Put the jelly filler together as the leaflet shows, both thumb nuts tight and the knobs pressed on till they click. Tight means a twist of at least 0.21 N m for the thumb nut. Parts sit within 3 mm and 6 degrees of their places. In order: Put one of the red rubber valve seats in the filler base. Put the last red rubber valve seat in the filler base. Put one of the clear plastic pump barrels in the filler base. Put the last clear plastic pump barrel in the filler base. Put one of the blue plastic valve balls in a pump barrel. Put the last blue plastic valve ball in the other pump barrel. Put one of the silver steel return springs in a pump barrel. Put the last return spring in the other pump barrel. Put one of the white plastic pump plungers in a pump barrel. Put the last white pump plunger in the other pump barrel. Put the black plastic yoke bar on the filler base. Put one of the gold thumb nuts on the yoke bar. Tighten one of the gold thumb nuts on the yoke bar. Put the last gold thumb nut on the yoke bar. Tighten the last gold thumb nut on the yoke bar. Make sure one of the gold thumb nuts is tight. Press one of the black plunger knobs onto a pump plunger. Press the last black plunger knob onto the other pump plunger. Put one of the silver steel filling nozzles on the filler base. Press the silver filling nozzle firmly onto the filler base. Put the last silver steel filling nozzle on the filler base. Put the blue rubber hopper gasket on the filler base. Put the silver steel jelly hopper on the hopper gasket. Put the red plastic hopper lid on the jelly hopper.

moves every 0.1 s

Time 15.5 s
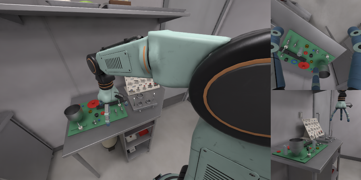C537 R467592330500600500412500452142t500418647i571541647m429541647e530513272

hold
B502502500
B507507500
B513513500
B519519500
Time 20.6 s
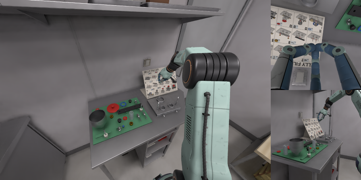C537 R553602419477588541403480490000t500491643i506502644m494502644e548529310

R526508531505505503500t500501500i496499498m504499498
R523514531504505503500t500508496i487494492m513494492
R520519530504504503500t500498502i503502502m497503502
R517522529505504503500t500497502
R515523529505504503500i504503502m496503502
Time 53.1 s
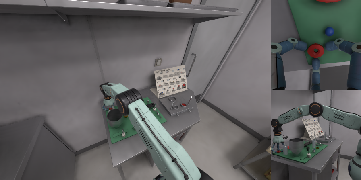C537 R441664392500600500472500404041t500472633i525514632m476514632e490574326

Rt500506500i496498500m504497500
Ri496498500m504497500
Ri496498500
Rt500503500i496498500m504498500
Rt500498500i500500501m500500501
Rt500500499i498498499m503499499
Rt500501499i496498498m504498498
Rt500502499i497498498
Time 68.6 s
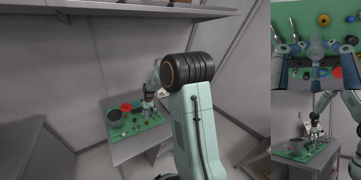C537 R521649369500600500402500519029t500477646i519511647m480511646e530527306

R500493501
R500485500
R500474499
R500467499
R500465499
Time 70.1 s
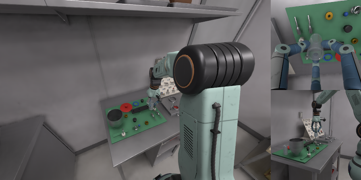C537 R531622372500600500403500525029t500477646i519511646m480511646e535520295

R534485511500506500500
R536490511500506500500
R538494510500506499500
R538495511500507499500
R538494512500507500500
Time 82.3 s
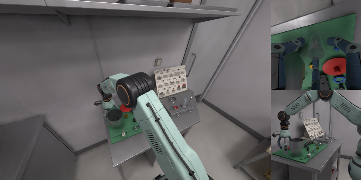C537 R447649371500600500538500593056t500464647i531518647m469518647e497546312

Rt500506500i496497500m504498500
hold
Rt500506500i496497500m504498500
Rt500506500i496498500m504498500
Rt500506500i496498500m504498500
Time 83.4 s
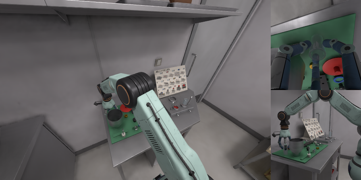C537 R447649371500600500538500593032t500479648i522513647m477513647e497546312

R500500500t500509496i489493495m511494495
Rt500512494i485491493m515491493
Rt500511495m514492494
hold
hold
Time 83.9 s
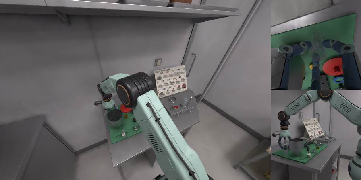C537 R447649371500600500538500593030t500481646i522513646m479512646e497546312

R500495500
R500488500
R500476500
R500467499
R500463499
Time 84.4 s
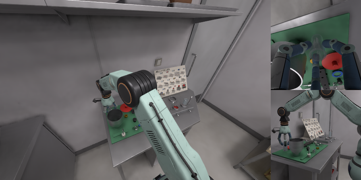C537 R447640371500600500538500593030t500481646i522513646m479512646e499543310

R500461500
R503463501
R508468502
R519473506500499499500
R530476509500498499500
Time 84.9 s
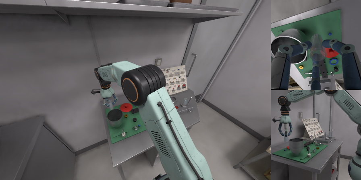C537 R452621372500600500537500593030t500481646i522513646m479512646e504536306

R539480511500498500500
R543485512499498500500
R547490511499498500500
R549495509500498500500
R550497507500497499500
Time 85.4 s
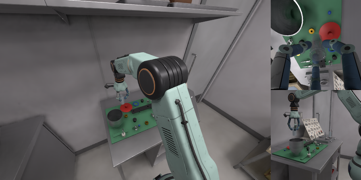C537 R475614377499600500534501594030t500481646i522513646m479512646e516529303

R550499506500497499500
R550500506500498499500
R550499505500498499500
R551500505500498499500
R551500505500498500500
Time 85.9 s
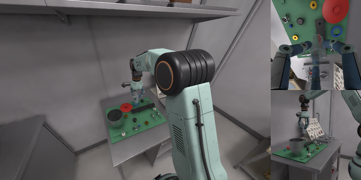C537 R503614380500600500529500596030t500481646i522513646m479512646e526525301

R551499506500498500500
R551499506500498499500
R551500506500498499500t500509496i485492493m514494494
R550501506500497499500
R550501506
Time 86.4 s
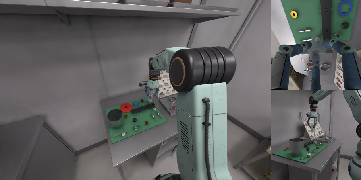C537 R531613383499600500525500597030t500481646i521512646m479512646e535524301

R551500506500498499500
R552499506500498499500
R551499505500498499500
R550499505500497499500
R551499506
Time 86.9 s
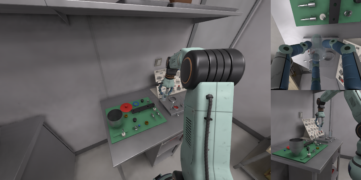C537 R559613386500600499520501598030t500481646i522512646m479512646e544525304

R550498507500498500500
R550499506500498500500
R550501506501498499500
R545503505501498499500
R531509504500498499500
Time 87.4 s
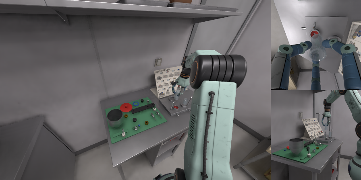C537 R586613389499600500517500599029t500481646i522512646m479512646e555530310

R515514502
R506517501
R503520500i485493493
R502522501
R501522501
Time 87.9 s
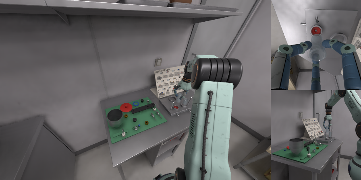C537 R591623390500600500516500599029t500481646i521512646m479512646e558534314

R501523500
R501523500
R500522500
R500521500
R500513500
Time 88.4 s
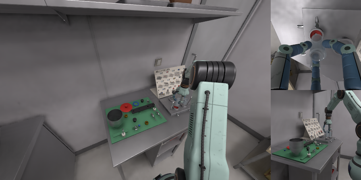C537 R591636390500600500516500599029t500481646i521512646m479512646e559537317

hold
hold
hold
R500501499
R499502498
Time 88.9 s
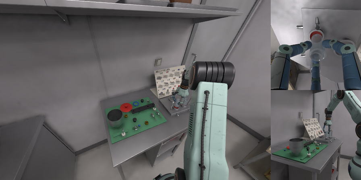C537 R591637389500600500516500599029t500481646i521512646m479512646e559537317

R499502498i484494493m515494493
R499502498
R500503499
R500504499
R500506500
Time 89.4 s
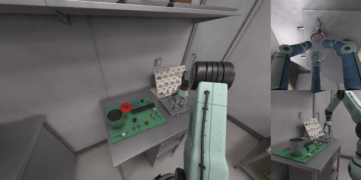C537 R591639389500600500516500599029t500481646i521513646m479512646e559537317

R500506500
R500505500
R500505500
R500505500
R500504500
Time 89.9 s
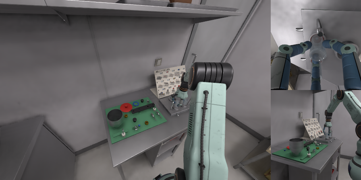C537 R591642389500600500516500599029t500481646i521513646m479512646e559538318

R500504500
R500504500
hold
R500502500
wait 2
R500501500t500504498i492497497m508497497
R500499500t500499500i499500500m501500500
Rt500498500i502501500m498501500
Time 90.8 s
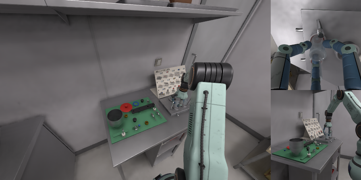C537 R591642389500600500516500599032t500480646i522514646m478513646e560538319

Rt500496500i503502500m497502500
Rt500486500i509505500m491505500
Rt500485500i511506500m488507500
Ri507503500m493504500
R500498500i502501500m498501500
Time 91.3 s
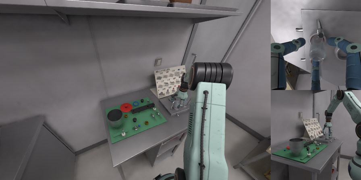C537 R591642389500600500516500599057t500465646i532519646m467519646e560539319

R500496500
R500494501
R501494501
R500495501
R500494500
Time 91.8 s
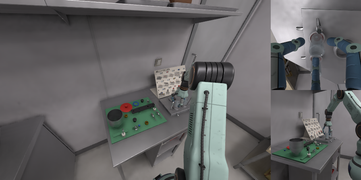C537 R591639389500600500516500599056t500464646i531518646m468518646e559538318

R500485500
R500475501
R500469501
R500470501
R501481501
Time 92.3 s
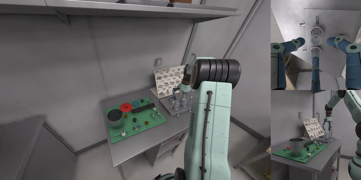C537 R591626389500600500516500599056t500464646i531518646m468518646e558534314

hold
R500500500
hold
R498500499t500504500i497498500m503498500
R484501493500499500500t500511500i490494500m510495500
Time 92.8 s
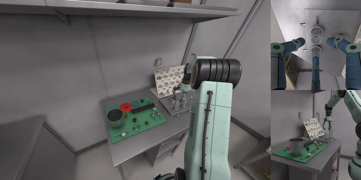C537 R590625389500600500516500599053t500466646i530518646m470517646e558534314

R468502486500497500500t500511500m510495500
R461501481500496500500t500504500i497498500m504498500
R459501480500496500500t500507498i491494497m509495497
R460501480500496501500t500503500i497498500m502498500
R460501480500496501500t500508497i490494496m510494496
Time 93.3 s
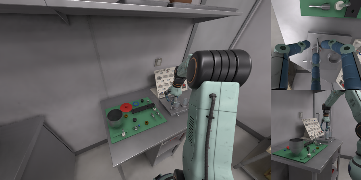C537 R568626379500600500508499600029t500477645i519511645m480511645e548526305

R461501481499496500500t500500501i501500501m500500501
R461501480499496500500t500506498i491495497m508495497
R461501480500496501500t500497502i504502502m497502502
R460501479500496501500t500504499i494497498m505497498
R460501479499496501500t500496502i506503503m495503503
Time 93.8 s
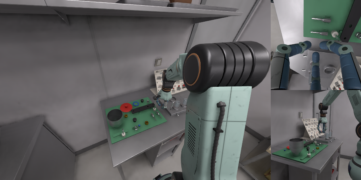C537 R547627368500600500501500600020t500481645i515508644m485509644e539520295

R459502480499496501500
R460503482500496500500i505503502
R461504482500496500500
R465508484499497501500
R471512486499498501500
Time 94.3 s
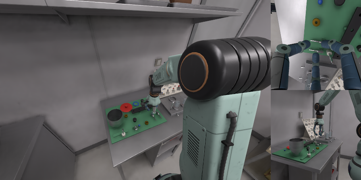C537 R526630359501600500494500600029t500477647i520511647m480511647e534518288

R474515488500498501500
R475516488500497501500
R475516488
R474517488500498500500
R475518488500497500500
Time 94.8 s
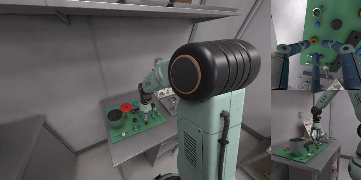C537 R512639352501600500490500599029t500477647i520511647m480511647e530519289

R477518489
R484517492500499501500
R492516495
R496517497
R498516499
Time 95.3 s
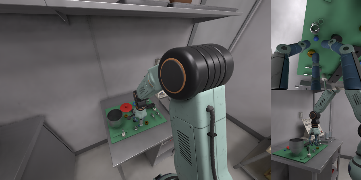C537 R506648349500600500488500599029t500477647i520511647m480511647e526521293

R499510499
hold
hold
R500500500
hold
R500506500
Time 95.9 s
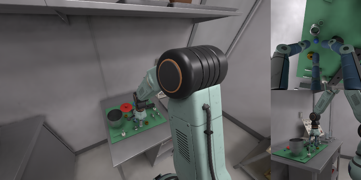C537 R506650349500600500488500599029t500477647i520511647m480511647e525522295

R500511500
R500514500
R500514500
R500512500
R500509500
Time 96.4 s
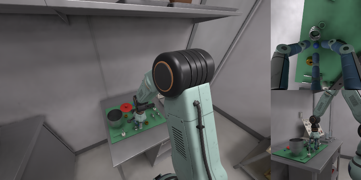C537 R506657349500600500488500599029t500477647i520511647m480511647e523525299

R500508500
R500507500
R500504500
hold
R500500500
hold
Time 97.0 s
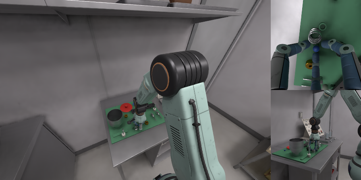C537 R506659349500600500488500599029t500477647i520511647m480511647e523526301

Rt500505500i496498500m505497500
Rt500510500i491495500
Rt500505500i496498500m505497500
Rt500505500i495497500m505497500
Rt500502499i497498499m503498499
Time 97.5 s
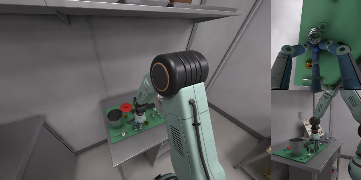C537 R506659349500600500488500599015t500485647i514508647m486508647e523526301

Rt500509496i488493494m511494494
Rt500516492i480489488m519489488
Ri481489487m519489487
Rt500516492i480489487m520489487
Rt500515492m519489487
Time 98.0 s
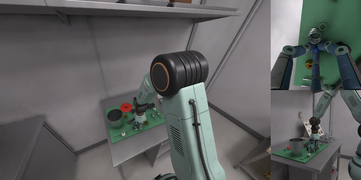C537 R506659349500600500488500599010t500488646i511507646m488507646e523526301

Rt500514492i481489487m519490488
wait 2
R500496500
R500492500
R500487499
R500482499
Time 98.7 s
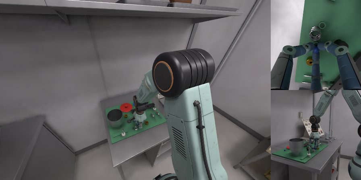C537 R506655348500600500488500599010t500488645i511507646m488507646e524524299

R500479500
R500481500
R500489500
hold
hold
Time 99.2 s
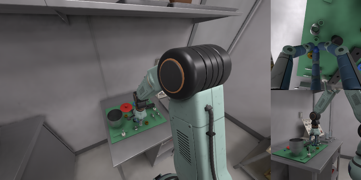C537 R506649349500600500488500599010t500488645i511507646m488507646e526521294

hold
R508485504500498500500
R515471508500496500500
R520468510500496500500
R522473511500495500500
